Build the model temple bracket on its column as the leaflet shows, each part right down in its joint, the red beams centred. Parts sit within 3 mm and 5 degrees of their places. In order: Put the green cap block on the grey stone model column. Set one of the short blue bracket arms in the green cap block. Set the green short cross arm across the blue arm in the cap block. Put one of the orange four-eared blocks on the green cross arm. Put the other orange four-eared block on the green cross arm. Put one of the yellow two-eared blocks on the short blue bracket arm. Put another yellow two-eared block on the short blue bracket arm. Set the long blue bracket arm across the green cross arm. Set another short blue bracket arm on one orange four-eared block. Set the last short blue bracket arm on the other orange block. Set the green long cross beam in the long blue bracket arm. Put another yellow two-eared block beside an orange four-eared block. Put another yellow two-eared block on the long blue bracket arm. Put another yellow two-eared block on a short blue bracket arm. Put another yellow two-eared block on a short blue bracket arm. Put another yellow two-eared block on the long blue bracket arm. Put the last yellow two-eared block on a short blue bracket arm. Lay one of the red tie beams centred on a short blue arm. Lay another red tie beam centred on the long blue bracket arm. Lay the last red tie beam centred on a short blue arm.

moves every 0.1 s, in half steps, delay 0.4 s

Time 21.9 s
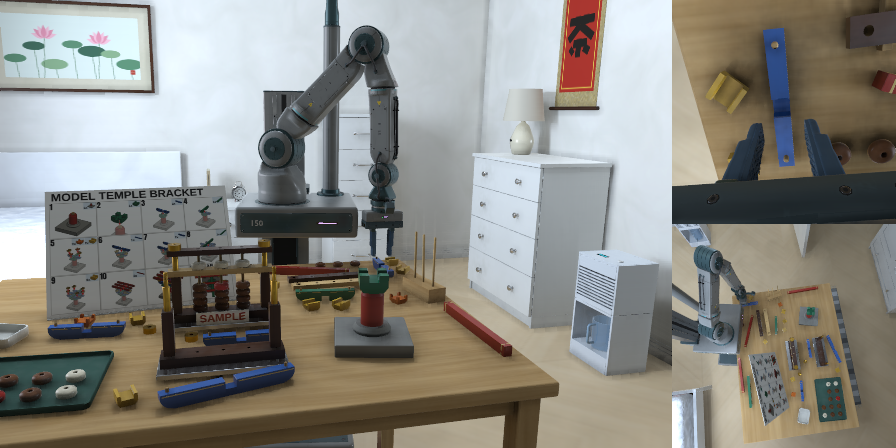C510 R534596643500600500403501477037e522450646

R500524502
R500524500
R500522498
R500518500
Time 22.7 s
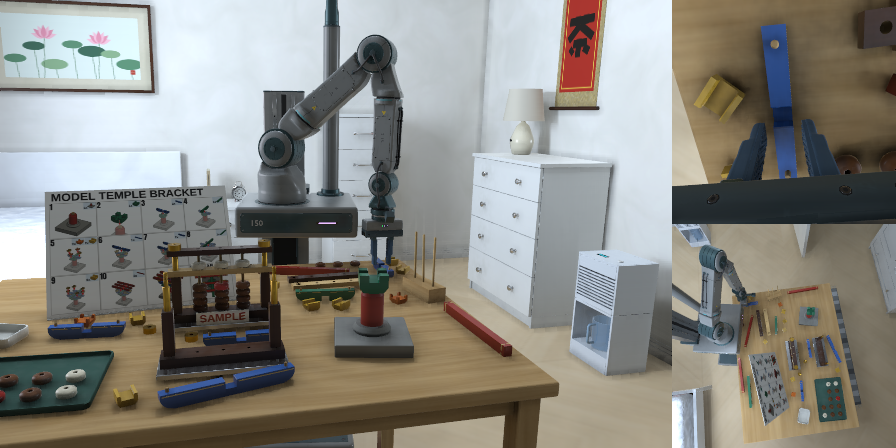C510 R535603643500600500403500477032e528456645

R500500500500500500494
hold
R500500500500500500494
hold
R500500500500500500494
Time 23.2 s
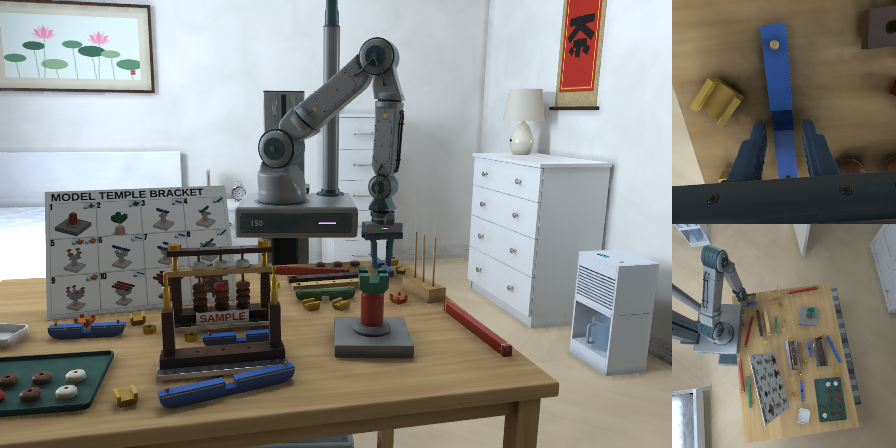C510 R535605643501600500403500477032e529458644

hold
R500500500500500500494
hold
hold
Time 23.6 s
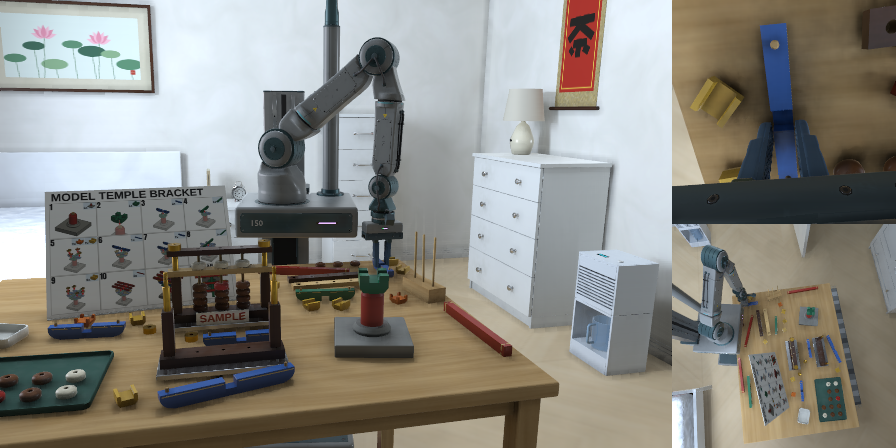C510 R535605643500600500403500477020e529458644

hold
R500488500
R502474500
R502458500
R502450500
R502438496
R503430492
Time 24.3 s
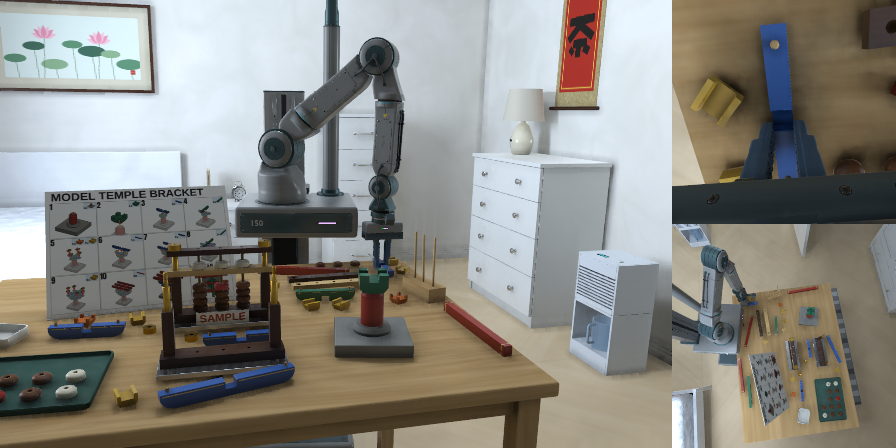C510 R535604643500600500403500477017e529457644

R500422476
R498420458
R494426433500494500500
R489438417500488500500
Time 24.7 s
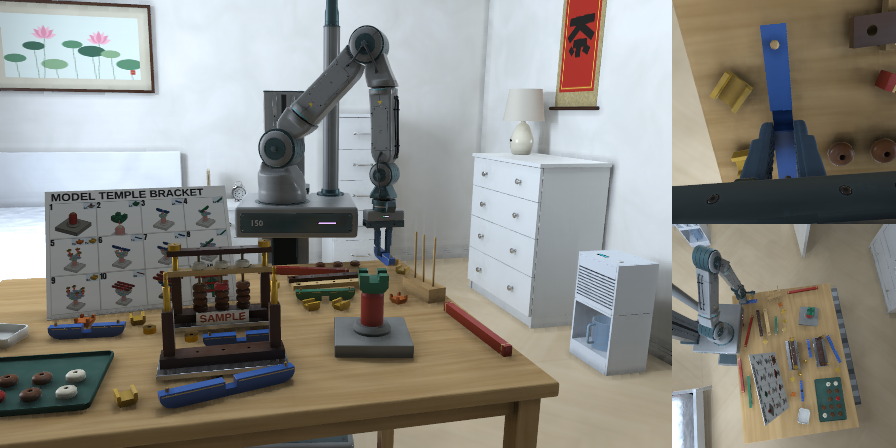C510 R536594643501600500403501477017e521449649

R486454404500480500500
R485464398500474500500
R485474396500468500500
R483478396500466500500
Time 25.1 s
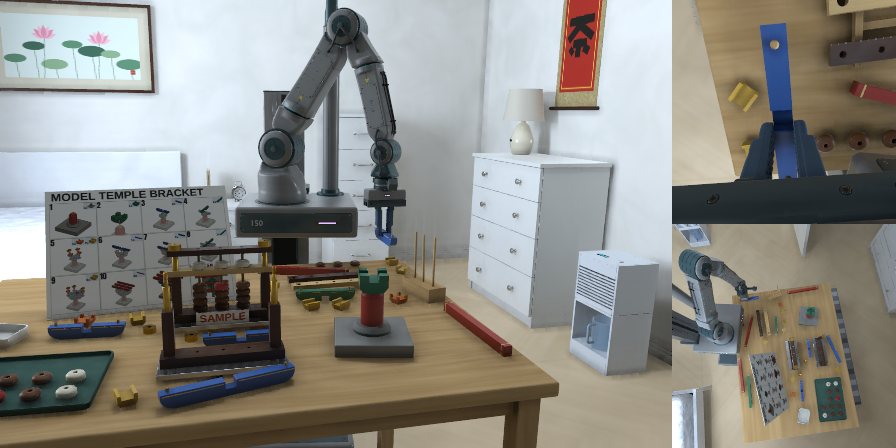C510 R535578635501600500403501476017e506438650

R483484398498464500500
R485484400498462500500e488510459
R484486406500462502500
R486486410500462502500
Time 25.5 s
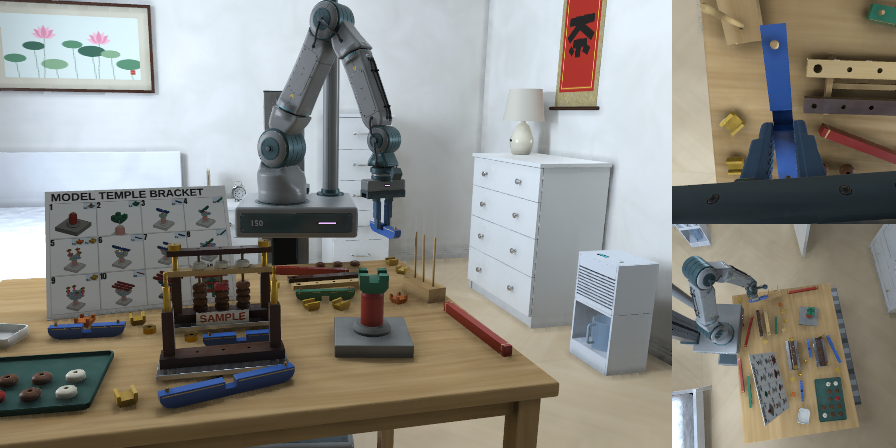C510 R532570615501600500409501459017e496435642

R486486410498462500500
R486484410498460498500
R486484410500462500500
R486484410500462500500
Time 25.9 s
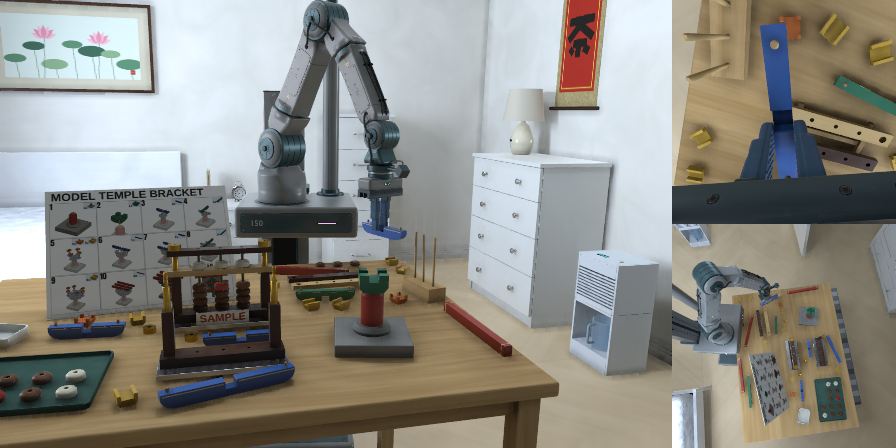C510 R528567595501600501423501437017e493437633

R484486408500462500500
R484484408498462500500
R482484404498462500500
R485486400500462500500
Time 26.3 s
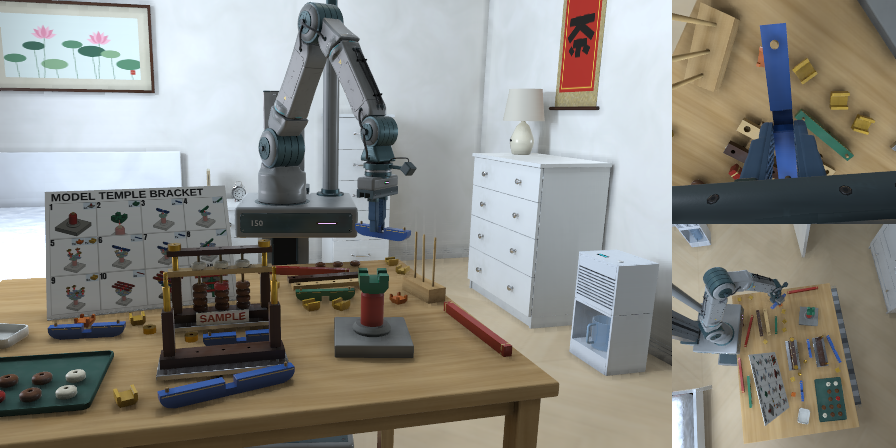C510 R525564577501600500443501418017e489440623

R483488396500462500500
R483492394500466500500
R485496400498470500500
R486500406498476500500
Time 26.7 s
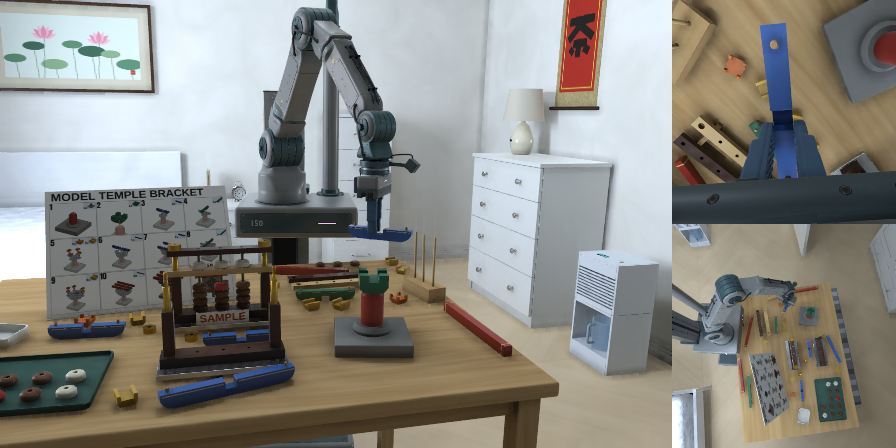C510 R521561558500600500467500406017e486445614

R487506419498482500500
R488512429500488500500
R491520443
R494526455
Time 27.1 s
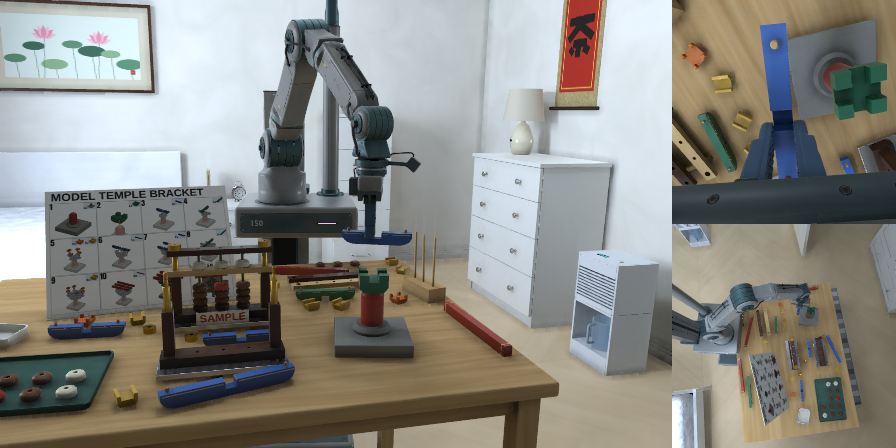C510 R517559536500600501491501400017e483453601

R497526468498500498500
R498520478
R499510488
hold
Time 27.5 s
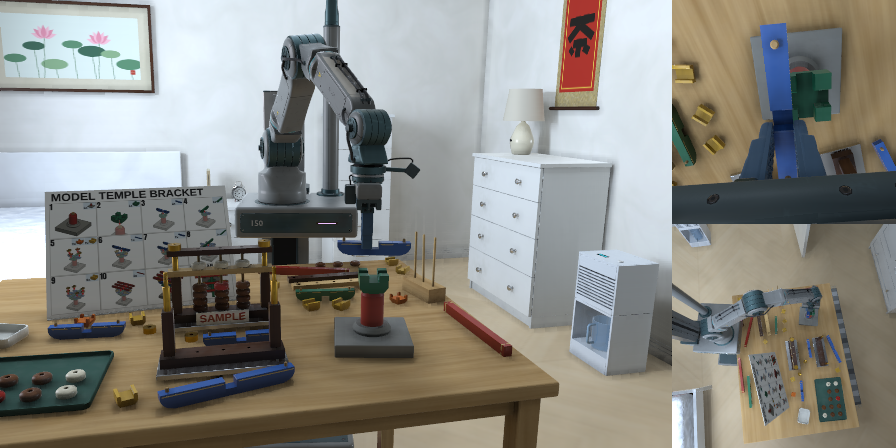C510 R515561521500600501501501400017e482463592

R500500500
hold
hold
R500502500
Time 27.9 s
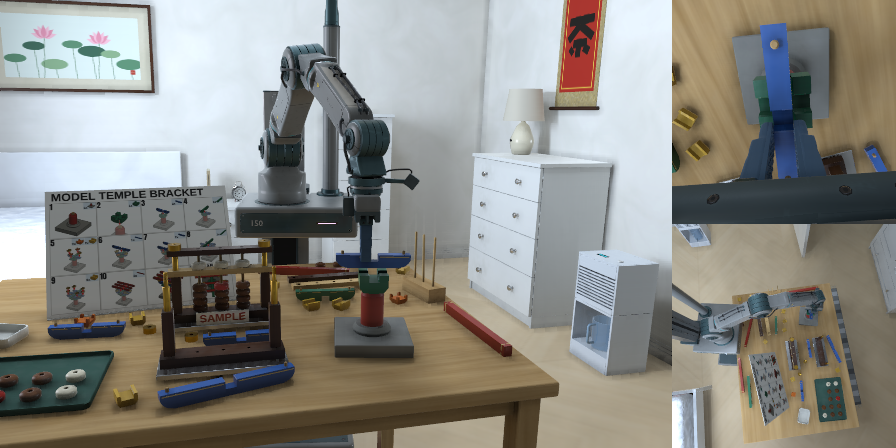C510 R514565516501600501501501400017e482469588

R500506500
R502512500500500502500
R502516500
R500514500
R498512500
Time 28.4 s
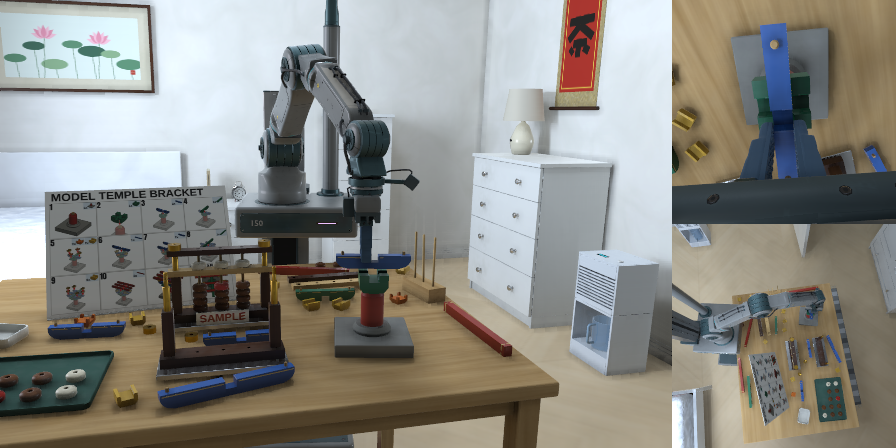C510 R514566516501600500501500400017e482469588

R498510500
R500510500
R502510500
R500510500
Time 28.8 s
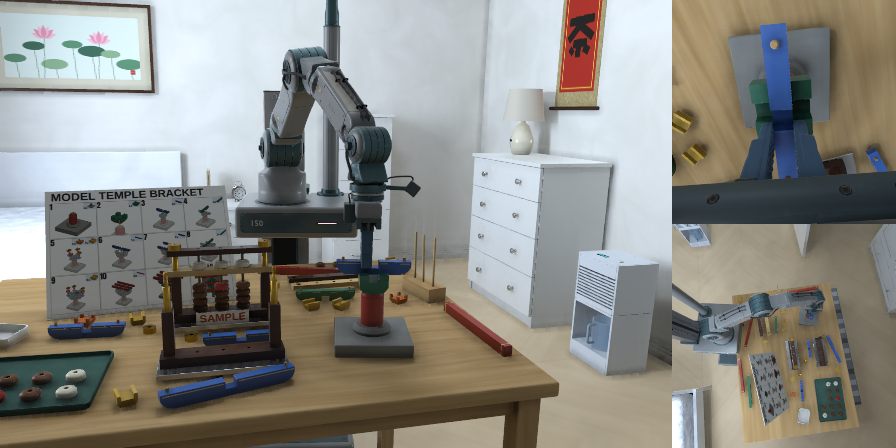C510 R514569516500600500501500400017e483470587

hold
hold
hold
hold
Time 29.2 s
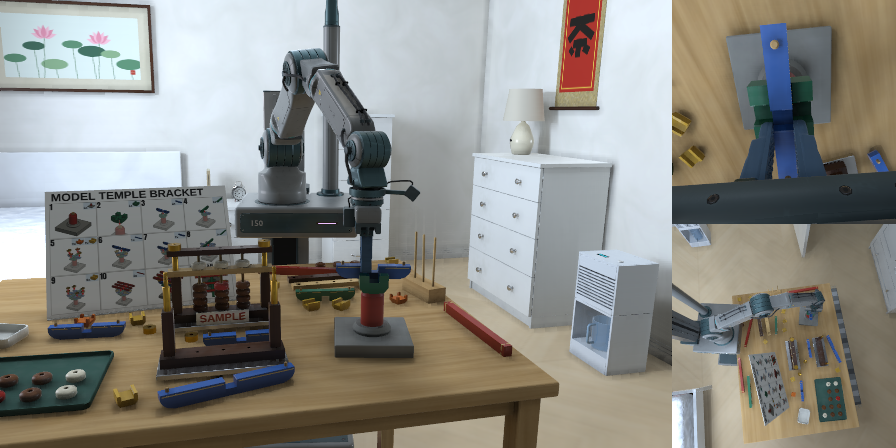C510 R514571516500600500501500400017e483471587

R500502500500500500515
hold
hold
hold
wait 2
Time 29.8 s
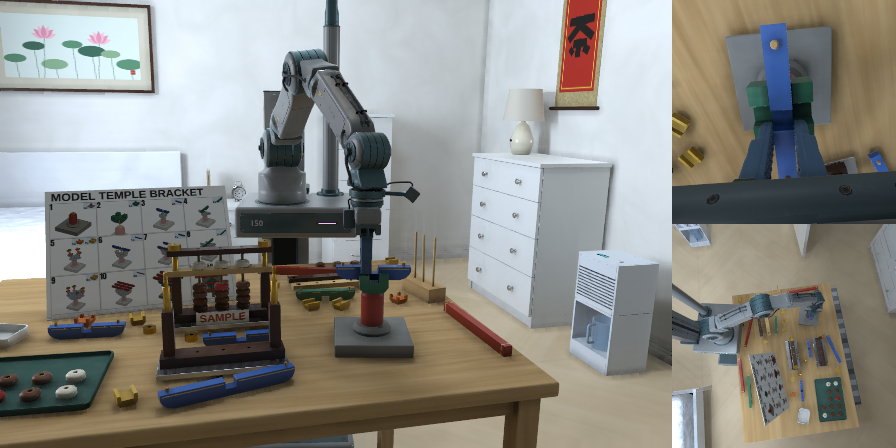C510 R514571516500600500501500400031e483472587

R500490500
R500478500
R498462504
R495458512
R487464531500498500500
R479476552
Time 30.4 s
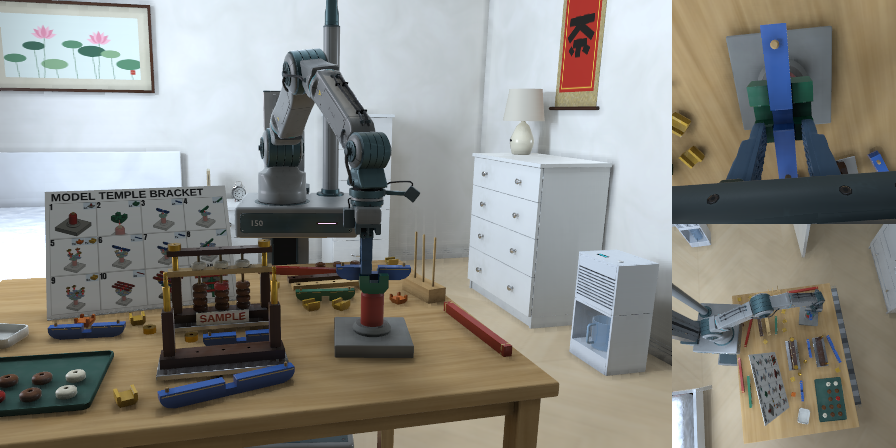C510 R514570516500600500501500400032e483471587

R470490570500498500500
R465500579500498500504
R462512589502496500500e484444549
R460518595502496500500
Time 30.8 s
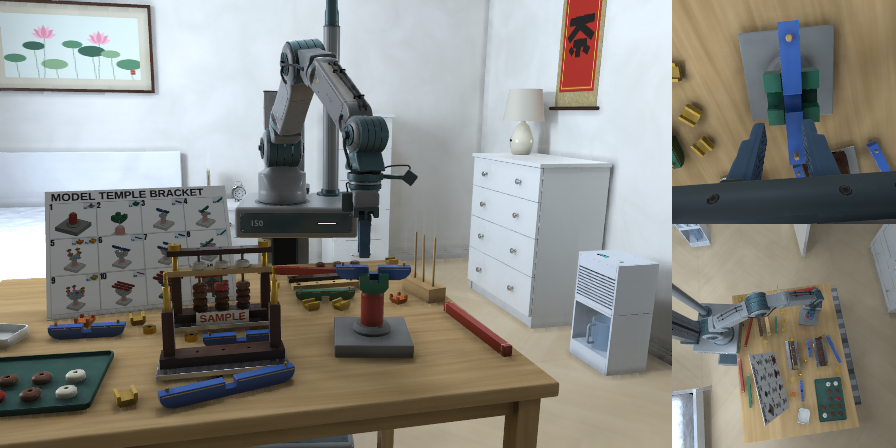C510 R513563520500600500501500400032e481466590

R459520597500496500500
R458522595500494500500
R458524595502494500500
R458528593502494500500
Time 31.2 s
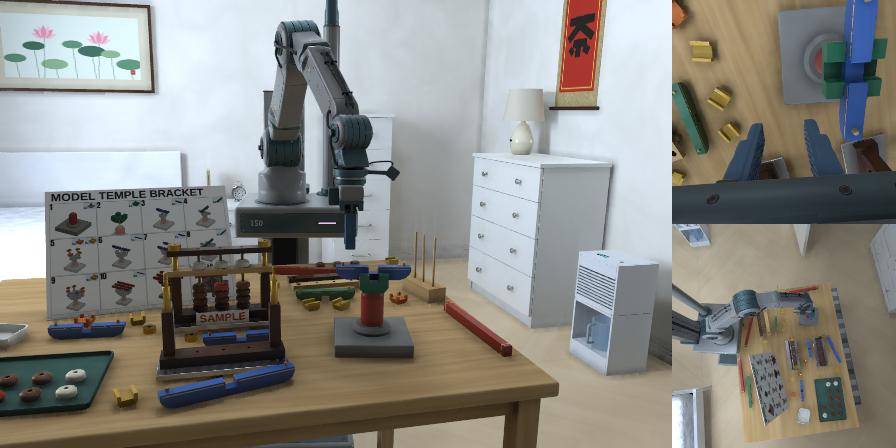C510 R506564537500600500503500400036e477454600

R460534591
R462542587500496500500
R467552577502496500500
R472560564502496502500
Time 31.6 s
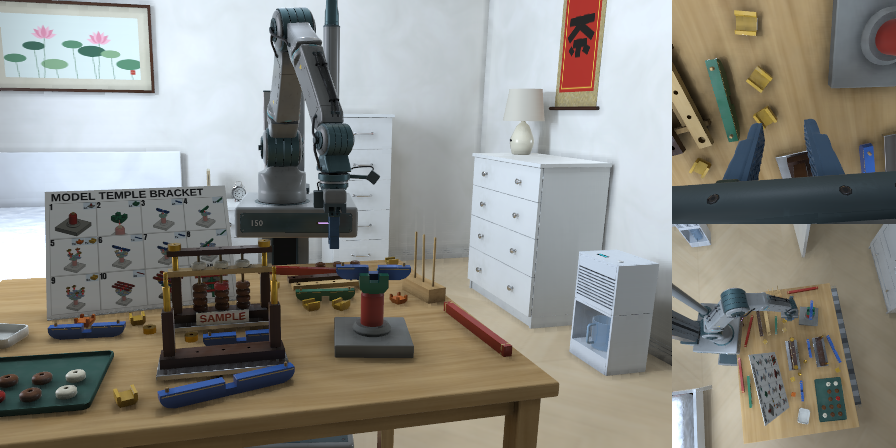C510 R497569557500600500507500400036e473445609

R480564544
R487564529500498500500
R493558515
R495552506
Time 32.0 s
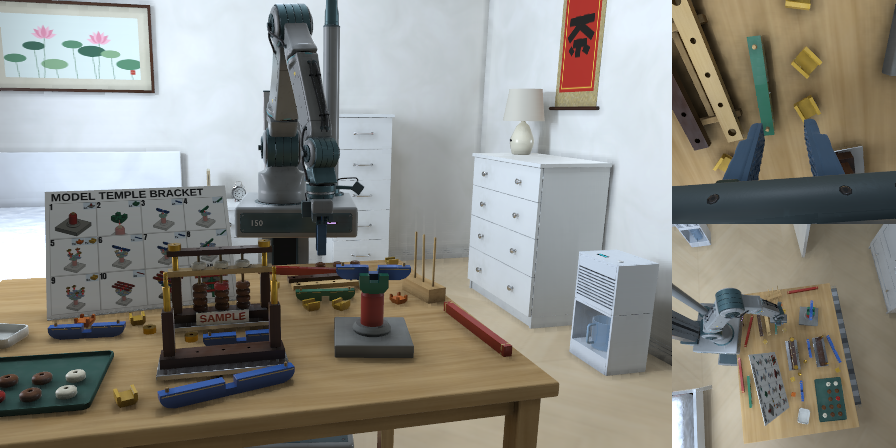C510 R490578573500600501510500401036e472442612

R500542502
R500532500
R500516500
hold
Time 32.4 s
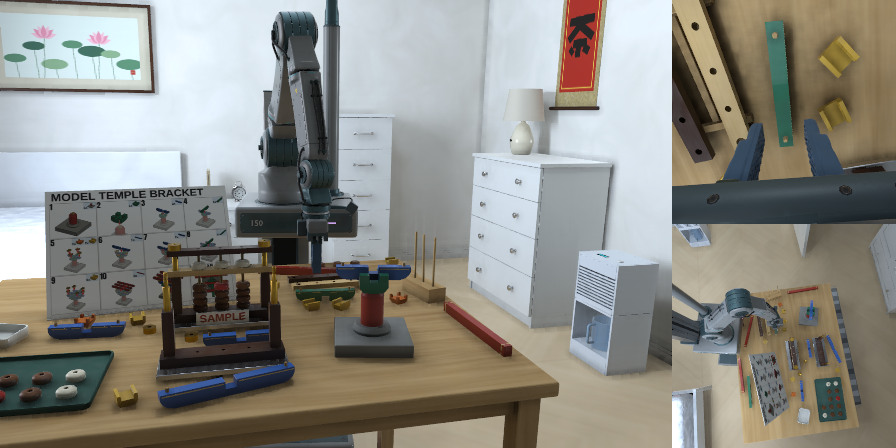C510 R488590579500600501511501401036e475448605

R500500500
hold
R500502500500500500497
R500508500
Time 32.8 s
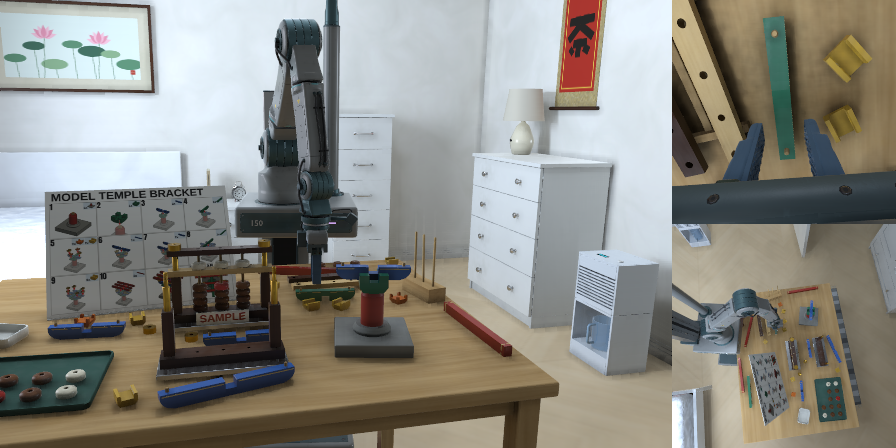C510 R488596579500600501511501401036e477453601

R500516500500498500496
R500522500
R500526500
R500526502
R500522500
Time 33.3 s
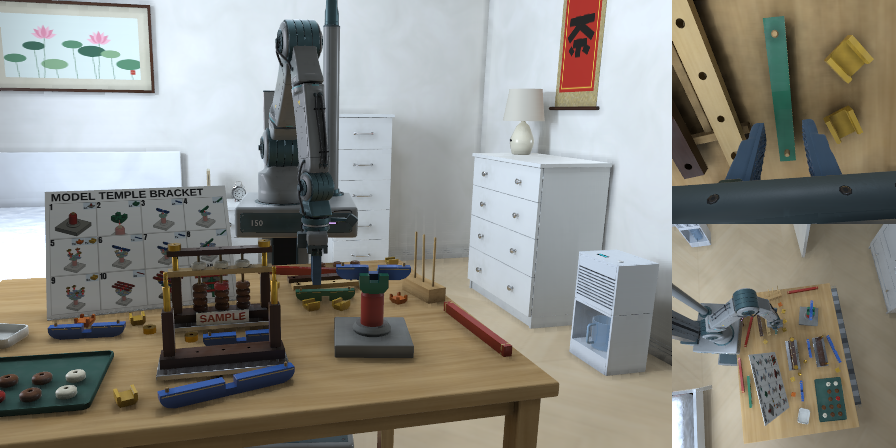C510 R488597579500600501511501401032e478453600

R498518500
R498514500
R500508500
hold
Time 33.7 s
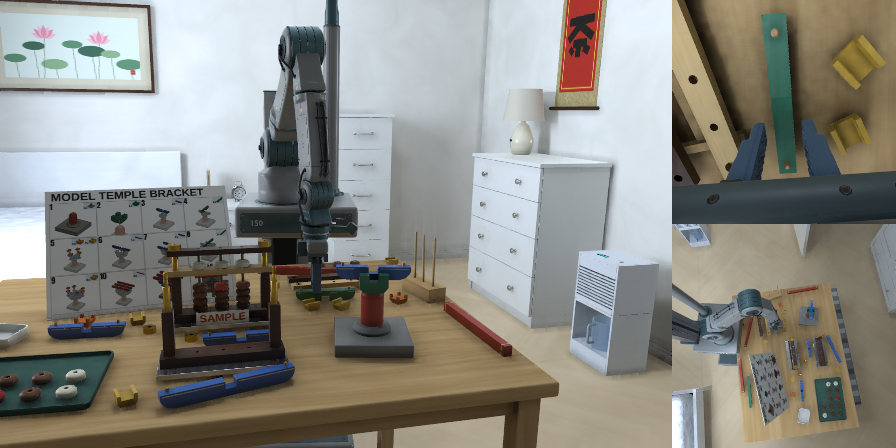C510 R488602579500600501512501401032e480457597

hold
R500500500500500500494
hold
R500500500500500500494
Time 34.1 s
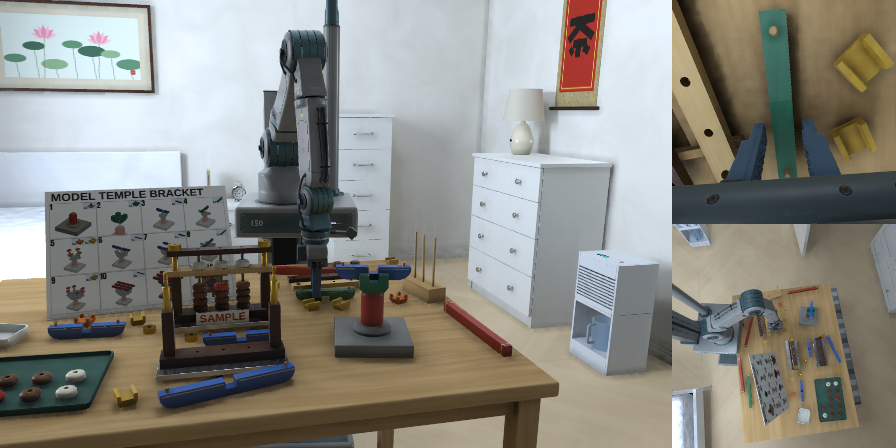C510 R488605579500600501512501401032e481460595

hold
R500500500500500500494
hold
R500500500500500500494
